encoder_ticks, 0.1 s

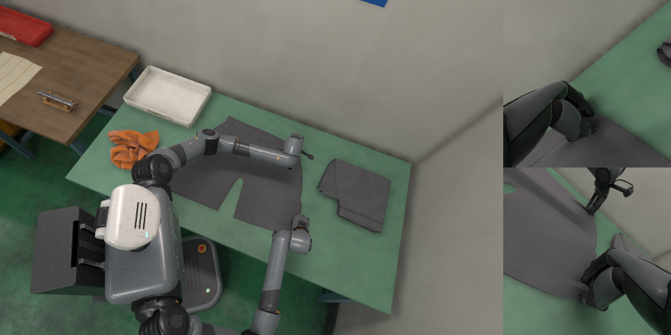R joints 46 35 -56 101 51 -58 10, 569 23 18, 0 -1 -100, 57 82 -1, 16, tips 16 28 124, 25 62 125, 6 59 125, -13 55 121. L joints 40 45 -40 74 22 -82 85, 683 387 18, 0 0 -100, -56 -83 0, 15, tips 17 -31 124, 25 -62 125, 6 -63 124, -14 -58 121. Torso joints 604. Base. Camera 250 -194 1162, 16 41 -90, 97 -22 8
2571,2450,1405,3192,2632,1384,2165,16,16,28,124,25,62,125,6,59,125,-13,55,121,2505,2557,1595,2895,2302,1111,3010,15,17,-31,124,25,-62,125,6,-63,124,-14,-58,121,604,0,0,2048

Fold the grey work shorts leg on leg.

2573,2441,1401,3179,2632,1388,2162,0,17,34,124,24,57,125,6,53,125,-12,49,120,2504,2552,1592,2891,2302,1111,3011,6,17,-36,124,25,-57,125,6,-58,124,-13,-52,121,604,0,0,2048
